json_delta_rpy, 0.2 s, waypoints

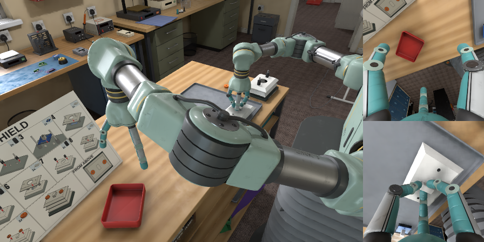R 492 -218 34, 0 2 -100, -99 15 0, 13, tips 0 -12 146, 14 8 146, -12 7 147. L 579 328 220, 0 0 -100, 0 -100 0, 142, tips 0 82 147, 71 -41 147, -71 -41 147. Base. Camera 207 631 655, 45 -64 -62, -84 -54 -5

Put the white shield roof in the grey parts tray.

{"right": {"position": {"x": -0.1, "y": 0.5, "z": -0.1}, "rotation": {"roll": 0.0, "pitch": 0.0, "yaw": 0.2}, "grip": 0.00, "thumb": {"thumb_x": 0.0, "thumb_y": 2.0, "thumb_z": -1.0}, "index": {"index_x": -4.5, "index_y": -1.5, "index_z": -1.5}, "middle": {"middle_x": 5.0, "middle_y": -2.0, "middle_z": -2.0}}, "left": {"position": {"x": 0.0, "y": 0.4, "z": 0.0}}, "base": {"forward": 0.2, "left": -0.2, "turn_left": 0.0}}
